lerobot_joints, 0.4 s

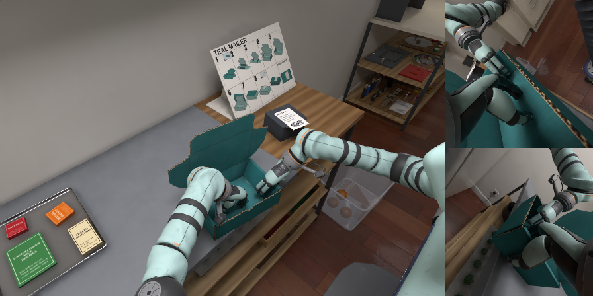R joints 33 47 -24 113 89 -79 -15, 472 -157 875, 26 0 -97, 22 97 6, 22, tips 14 25 104, 18 59 105, 4 59 104. L joints 76 30 -68 79 113 -67 -31, 499 -36 867, 12 1 -99, 22 98 4, 37, tips 13 -15 104, 17 -65 106, 4 -63 105. Torso joints 234. Base. Camera 170 332 1575, 52 -51 -68, -70 -72 0
{"right_j1.pos": 32.6, "right_j2.pos": 46.6, "right_j3.pos": -24.1, "right_j4.pos": 113.2, "right_j5.pos": 89.4, "right_j6.pos": -79.3, "right_j7.pos": -14.6, "right_grip.pos": 27, "right_thumb_x.pos": 13.9, "right_thumb_y.pos": 24.5, "right_thumb_z.pos": 103.6, "right_index_x.pos": 18.3, "right_index_y.pos": 59.3, "right_index_z.pos": 104.9, "right_middle_x.pos": 3.8, "right_middle_y.pos": 59.2, "right_middle_z.pos": 104.2, "left_j1.pos": 75.9, "left_j2.pos": 29.9, "left_j3.pos": -67.7, "left_j4.pos": 78.8, "left_j5.pos": 113.0, "left_j6.pos": -67.2, "left_j7.pos": -30.8, "left_grip.pos": 45, "left_thumb_x.pos": 12.8, "left_thumb_y.pos": -14.7, "left_thumb_z.pos": 104.0, "left_index_x.pos": 17.3, "left_index_y.pos": -65.0, "left_index_z.pos": 106.0, "left_middle_x.pos": 3.9, "left_middle_y.pos": -62.9, "left_middle_z.pos": 105.1, "t1.pos": 233.7, "forward.pos": 0.0, "left.pos": 0.0, "turn_left.pos": 0.0}

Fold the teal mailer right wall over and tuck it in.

{"right_j1.pos": 32.7, "right_j2.pos": 46.5, "right_j3.pos": -24.3, "right_j4.pos": 112.8, "right_j5.pos": 88.3, "right_j6.pos": -79.2, "right_j7.pos": -14.6, "right_grip.pos": 9, "right_thumb_x.pos": 14.1, "right_thumb_y.pos": 33.1, "right_thumb_z.pos": 101.5, "right_index_x.pos": 17.5, "right_index_y.pos": 50.7, "right_index_z.pos": 103.3, "right_middle_x.pos": 3.7, "right_middle_y.pos": 56.7, "right_middle_z.pos": 103.9, "left_j1.pos": 75.8, "left_j2.pos": 29.6, "left_j3.pos": -68.2, "left_j4.pos": 78.2, "left_j5.pos": 112.7, "left_j6.pos": -67.5, "left_j7.pos": -31.1, "left_grip.pos": 45, "left_thumb_x.pos": 12.3, "left_thumb_y.pos": -14.3, "left_thumb_z.pos": 104.1, "left_index_x.pos": 19.5, "left_index_y.pos": -62.5, "left_index_z.pos": 105.6, "left_middle_x.pos": 3.9, "left_middle_y.pos": -62.6, "left_middle_z.pos": 104.7, "t1.pos": 233.0, "forward.pos": 0.0, "left.pos": 0.0, "turn_left.pos": 0.0}
